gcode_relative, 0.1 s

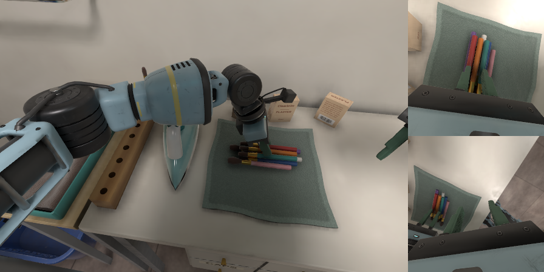R 420 -285 1011, 0 0 -100, -79 -62 0, 56. L 553 -105 865, 0 -47 -88, -100 0 0, 25. Base. Head 9 49. Camera 200 12 1283, 65 10 -75, 15 -99 0

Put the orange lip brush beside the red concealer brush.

T2 G91 G1 X0.0 Y-0.2 Z0.6 A0.0 B0.0 C0.0 S22.7
